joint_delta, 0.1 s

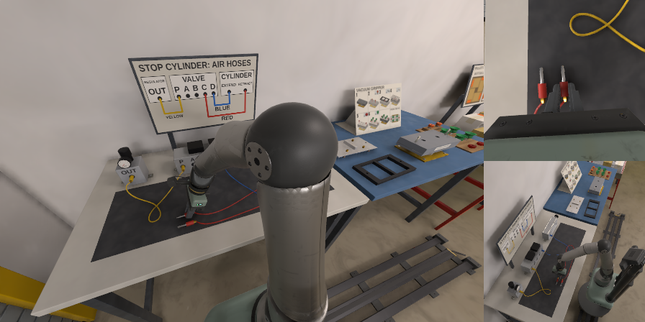R joints -10 11 7 124 33 46 -102, 409 200 866, -3 42 -91, 100 8 0, 14. Torso joints 375. Base. Head -18 39. Camera 14 123 1398, 74 -25 -63, -32 -95 0

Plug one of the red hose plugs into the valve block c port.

R497474496492489521538487 B500500500 E501500
